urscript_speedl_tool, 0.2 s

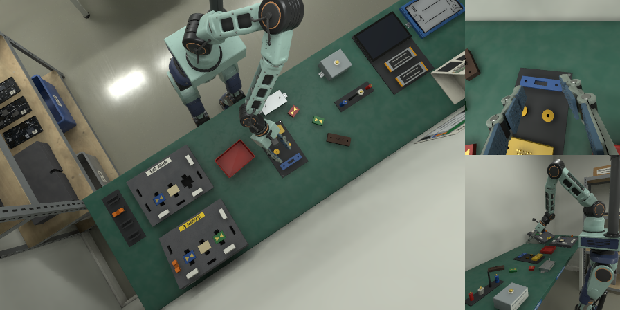R 213 1156 147, 56 74 -38, -57 0 -82, 56. Base. Camera 2123, 0 99 12, 100 0 0

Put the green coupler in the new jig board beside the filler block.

speedl(in_tool([0.056, -0.225, 0.053, 0.17, -0.01, -0.20]), a=5)
rq_move(151)
set_base([0.000, 0.000, 0.00])
